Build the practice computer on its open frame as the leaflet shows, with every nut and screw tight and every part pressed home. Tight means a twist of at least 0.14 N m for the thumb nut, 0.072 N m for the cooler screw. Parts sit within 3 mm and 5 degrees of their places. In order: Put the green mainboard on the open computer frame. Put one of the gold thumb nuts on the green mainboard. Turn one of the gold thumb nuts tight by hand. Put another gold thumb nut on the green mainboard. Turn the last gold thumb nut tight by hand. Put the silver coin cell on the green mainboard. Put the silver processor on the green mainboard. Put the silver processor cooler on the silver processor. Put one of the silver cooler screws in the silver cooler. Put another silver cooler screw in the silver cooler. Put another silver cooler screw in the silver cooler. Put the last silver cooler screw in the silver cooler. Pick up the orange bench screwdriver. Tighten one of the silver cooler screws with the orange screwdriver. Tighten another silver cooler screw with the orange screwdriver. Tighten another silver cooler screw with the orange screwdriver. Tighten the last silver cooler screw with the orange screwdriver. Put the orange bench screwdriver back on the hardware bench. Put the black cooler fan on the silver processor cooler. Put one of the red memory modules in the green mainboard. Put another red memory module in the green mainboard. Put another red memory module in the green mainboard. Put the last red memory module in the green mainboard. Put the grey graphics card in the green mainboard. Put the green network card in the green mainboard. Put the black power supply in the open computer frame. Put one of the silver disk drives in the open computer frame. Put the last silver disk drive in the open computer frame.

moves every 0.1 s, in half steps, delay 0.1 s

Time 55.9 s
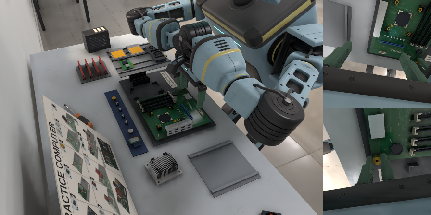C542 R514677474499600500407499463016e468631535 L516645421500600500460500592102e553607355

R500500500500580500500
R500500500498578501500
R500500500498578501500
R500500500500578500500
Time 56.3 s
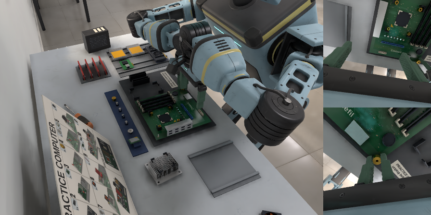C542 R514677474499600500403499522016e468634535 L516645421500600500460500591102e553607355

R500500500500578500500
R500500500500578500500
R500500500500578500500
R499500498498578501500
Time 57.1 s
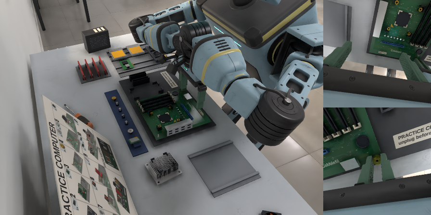C542 R514677474499600501485499599016e470641535 L516645421500600500460500591102e553607355

R500500500500578500500
R500500500498564501500
R500500500498532501500
R500500500500508500500
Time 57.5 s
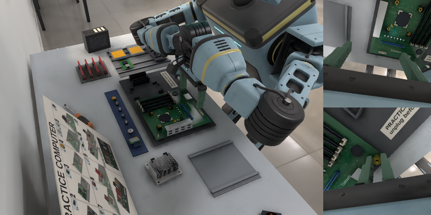C542 R514677474499600500529500596016e471643535 L516645421500600500460500591102e553607355

hold
hold
R500500500500500500514
R500500500500500500511
hold
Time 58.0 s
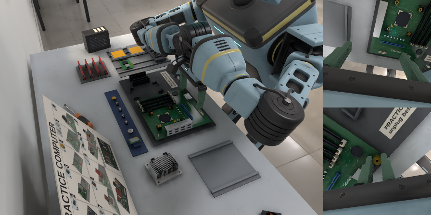C542 R514677474499600500529500596030e471643535 L516645421500600500460500591102e553607355

hold
hold
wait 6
R500500500500488500500
R500500500500464500500
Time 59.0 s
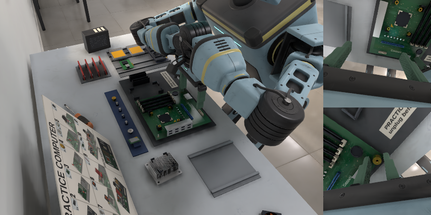C542 R514677474499600500528500596027e471643535 L516645421500600500460500591102e553607355

R500500500500446500500
R500500500500440500500
R500500500500438500500
R500500500500440500500
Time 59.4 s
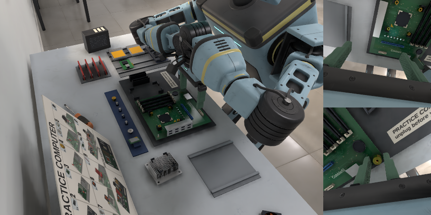C542 R514677474499600500488500599027e470641535 L516645421500600500460500592102e553607355

R500500500500440500500
R498500501500440500500
R498500501500438500500
R500500500500438500500
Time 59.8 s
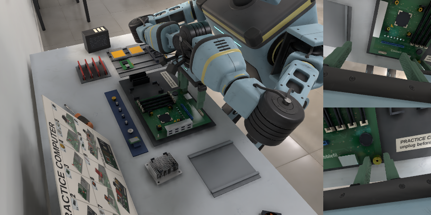C542 R514677474499600500445500584027e470639535 L516645421500600500460500592102e553607355

R500500500500440500500
R500500500500440500500
R500500500500440500500
R500500500500440500500
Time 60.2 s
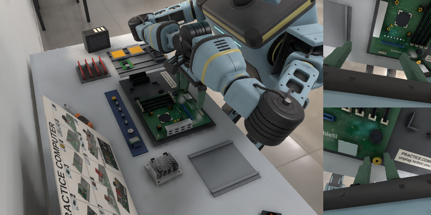C542 R514677474499600500413500550027e469637535 L516645421500600500460500591102e553607355

R500500500500438500500
R500500500500438500500
R500500500500440500500
R500500500500440500500
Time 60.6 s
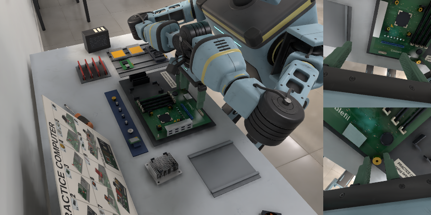C542 R514677474499600499400499505027e469636536 L516645421500600500460500592102e553607355

R502500499500440500500
R502500499500440500500
R500500500501440502500
R500500500501438502500
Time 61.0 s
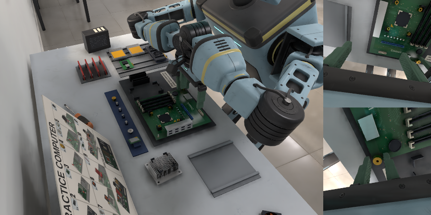C542 R514677474500600499408499461027e468634535 L516645421500600500460500591102e553607355

R500500500502438499500
R500500500502440499500
R500500500500440500500
R500500500500440500500
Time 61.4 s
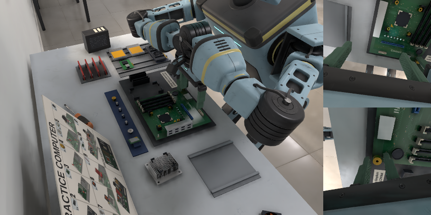C542 R514677474499600500436500423027e468633535 L516645421500600500460500591102e553607355

R498500501500440500500
R498500501500450500500
hold
R500500500500494500500
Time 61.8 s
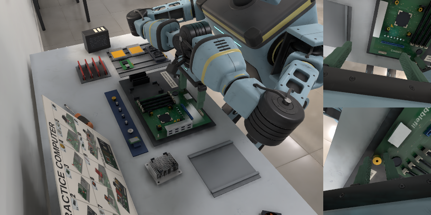C542 R514677474499600500470500404027e468631535 L516645421500600500460500592102e553607355

hold
hold
hold
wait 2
R502500499500500500495
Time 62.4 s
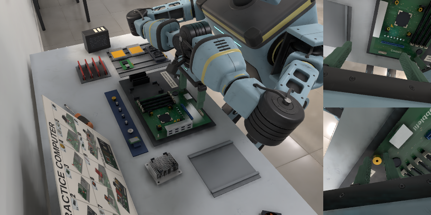C542 R514677474499600500471500404027e468631535 L516645421500600500460500592102e553607355

hold
R500500500500500500495
hold
R500500500500500500495
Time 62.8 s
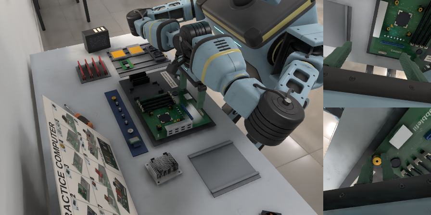C542 R514677474499600500471500404018e468631535 L516645421500600500460500591102e553607355

hold
hold
hold
R500500500500500500495
hold
R499500498500500500504
hold
hold
R500500500
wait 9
R500500500500516500500
R500500500500546500500
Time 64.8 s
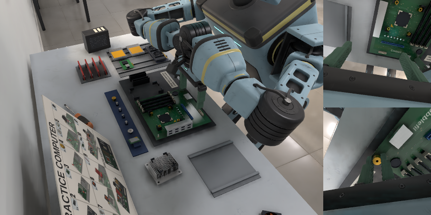C542 R514677474499600500470500405016e468632535 L516645421500600500460500591102e553607355

R500500500500570500500
R500500500499578498500
R500500500499578498500
R500500500500578500500
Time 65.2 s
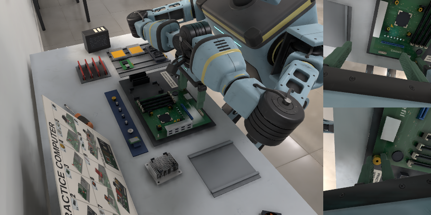C542 R514677474500600500426500432016e468635536 L516645421500600500460500592102e553607355

R500500500500578500500
R500500500500578500500
R500500500500578500500
R500500500500578500500
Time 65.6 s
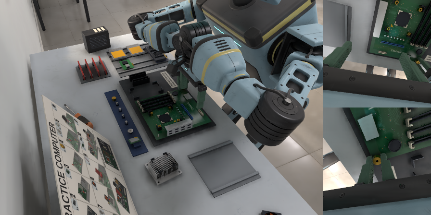C542 R514677474500600500401500485016e469638535 L516645421500600500460500592102e553607355

R500500500500578500500
R500500500500578500500
R500500500500580500500
R500500500498580501500
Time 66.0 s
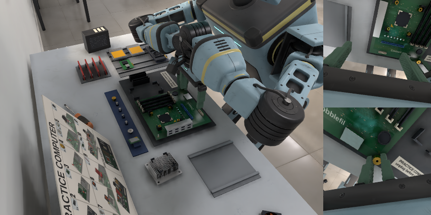C542 R514677474500600500410500543016e470641535 L516645421500600500460500591102e553607355

R500500500498578501500
R500500500500578500500
R500500500500578500500
R500500500500578500500
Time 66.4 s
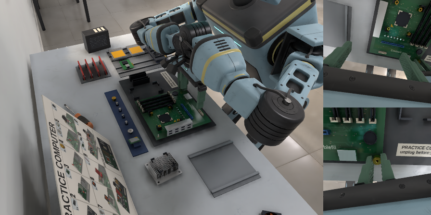C542 R514677474499600500450500587016e472644535 L516645421500600500460500591102e553607355

R500500500500578500500
R500500500500578500500
R500500500500580500500
R500500500500564500500
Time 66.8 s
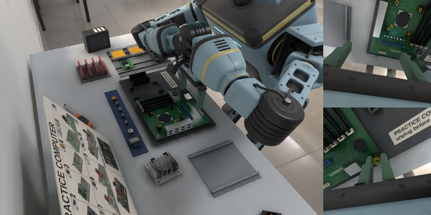C542 R514677474499600500508500600016e473648534 L516645421500600500460500592102e553607355

R500500500500532500500
hold
hold
R500500500500500500515
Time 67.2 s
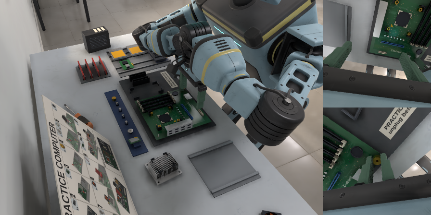C542 R514677474499600500530500596016e474649534 L516645421500600500460500592102e553607355

R500500500500500500511
hold
hold
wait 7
R500500500500488500500
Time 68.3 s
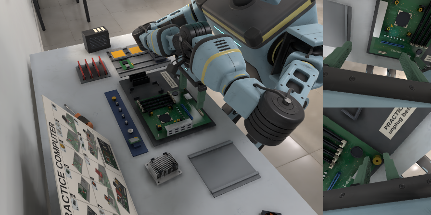C542 R514677474499600500530500596027e474649534 L516645421500600500460500592102e553607355

R500500500500464500500
R500500500500446500500
R500500500500440500500
R500500500500440500500
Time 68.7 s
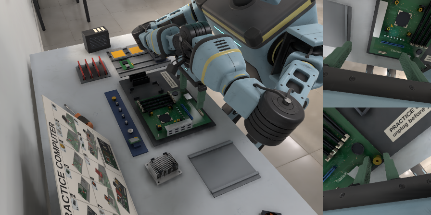C542 R514677474499600500500500600027e473647534 L516645421500600500460500591102e553607355

R500500500500438500500
R500500500500440500500
R500500500500440500500
R500500500500438500500
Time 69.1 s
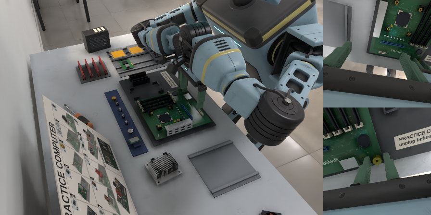C542 R514677474499600500456500590027e472645535 L516645421500600500460500592102e553607355

R500500500500440500500
R500500500500440500500
R500500500500440500500
R500500500500440500500
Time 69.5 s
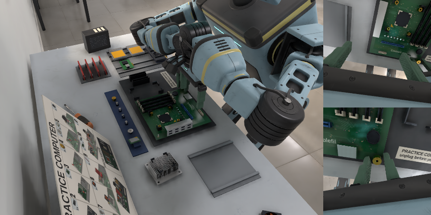C542 R514677474499600500420499560027e471642535 L516645421500600500460500592102e553607355

R500500500500438500500
R500500500500438500500
R500500500500440500500
R500498500500440500500
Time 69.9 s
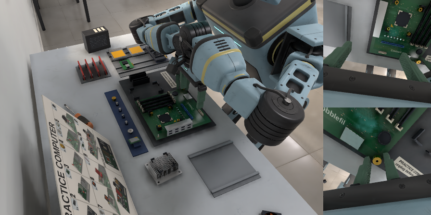C542 R514677474499600499402499517027e470640535 L516645421500600500460500592102e553607355

R500500500500440500500
R500500500500440500500
R500500500500440500500
R500500500500440500500
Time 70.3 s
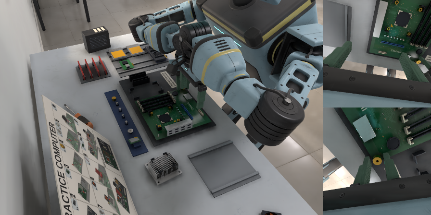C542 R514677474499600499404499472027e470638536 L516645421500600500460500592102e553607355

R500500500500438500500
R500500500502438499500
R500500500503440501500
R500500500500440500500
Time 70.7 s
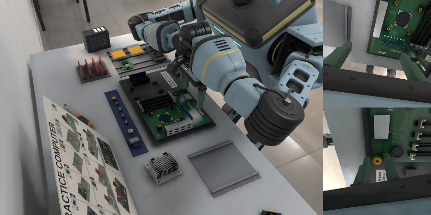C542 R514677474500600500427500431027e469636535 L516645421500600500460500592102e553607355

R500500500500440500500
R498500501500440500500
R500500500500450500500
R500500500500476500500
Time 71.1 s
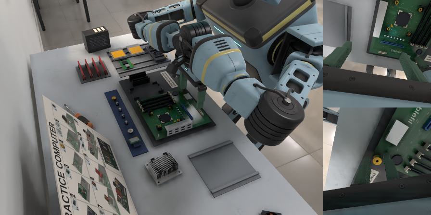C542 R514677474500600500465500407027e469635536 L516645421500600500460500592102e553607355

R500500500500494500500
R500500500
hold
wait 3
R500500500500500500495
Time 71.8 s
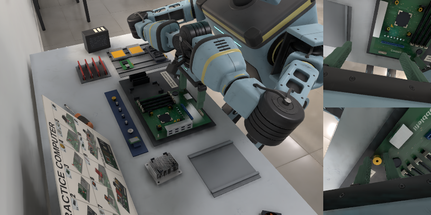C542 R514677474500600500470500404027e469635535 L516645421500600500460500591102e553607355

hold
R500500500500500500495
hold
R500500500500500500495
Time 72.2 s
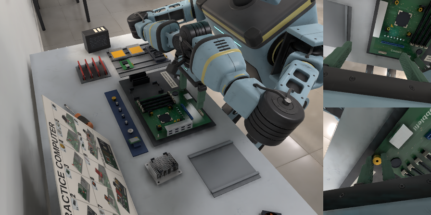C542 R514677474500600500470500404018e469635535 L516645421500600500460500591102e553607355

hold
hold
hold
R500500500500500500495
hold
R500500500500500500504
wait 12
R500500500500516500500
R500500500500546500500
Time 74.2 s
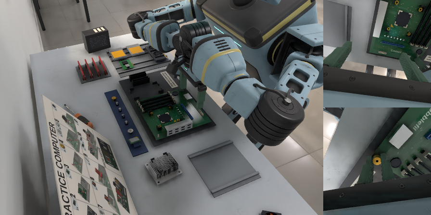C542 R514677474500600500466500406016e469635535 L516645421500600500460500591102e553607355

R500500500500570500500
R500500500500578500500
R500500500500578500500
R500500500500578500500
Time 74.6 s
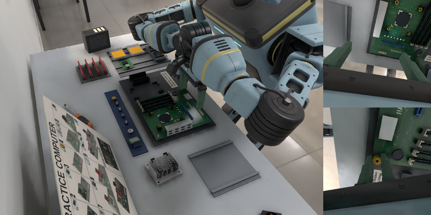C542 R514677474500600500421500438016e469638535 L516645421500600500460500592102e553607355

R500500500500578500500
R500500500498578501500
R500500500498578501500
R500500500500578500500
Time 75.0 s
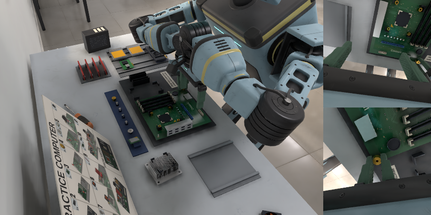C542 R514677474499600500400499493016e470641535 L516645421500600500460500591102e553607355

R500500500500578500500
R500500500500580500500
R500500500500580500500
R500500500500578500500
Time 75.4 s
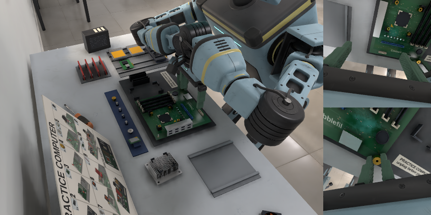C542 R514677474499600500414499551016e472645535 L516645421500600500460500591102e553607355

R500500500498578501500
R500500500498578501500
R500500500500578500500
R500500500500578500500
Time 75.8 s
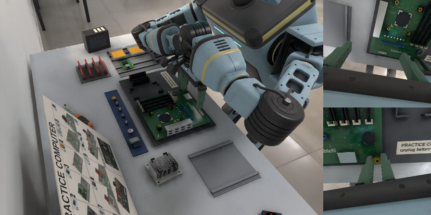C542 R514677474499600500457500590016e473648534 L516645421500600500460500592102e553607355

R500500500500578500500
R500500500500580500500
R500500500500580500500
R500500500500562500500
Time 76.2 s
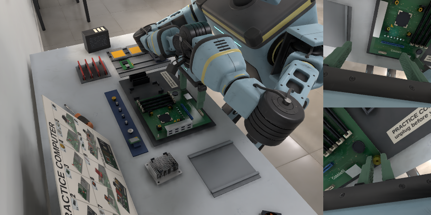C542 R514677474499600501516500599016e475652534 L516645421500600500460500592102e553607355

R500500500500532500500
hold
hold
R500500500500500500515
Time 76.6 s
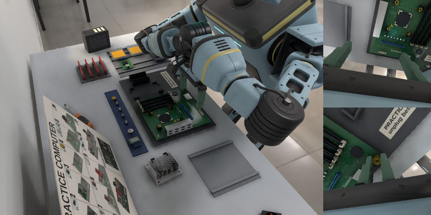C542 R514677474499600501530500595016e476653533 L516645421500600500460500592102e553607355

R500500500500500500511
hold
hold
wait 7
R500500500500488500500
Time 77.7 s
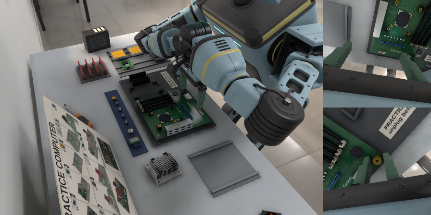C542 R514677474499600501530500595027e476653533 L516645421500600500460500592102e553607355

R500500500500464500500
R500500500500446500500
R500500500500440500500
R500500500500440500500
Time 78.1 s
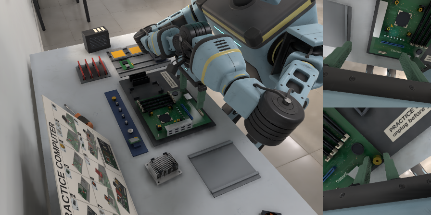C542 R514677474499600501501499600027e475651534 L516645421500600500460500592102e553607355

R500500500500440500500
R500500500500438500500
R500500500500438500500
R500500500500440500500
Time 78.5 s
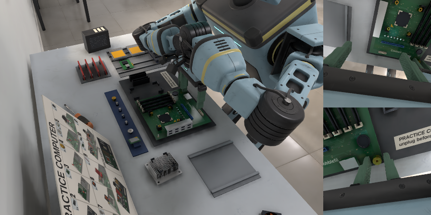C542 R514677474499600500455499589027e473648534 L516645421500600500460500592102e553607355

R498500501500440500500
R498500501500440500500
R500500500500440500500
R500500500500438500500
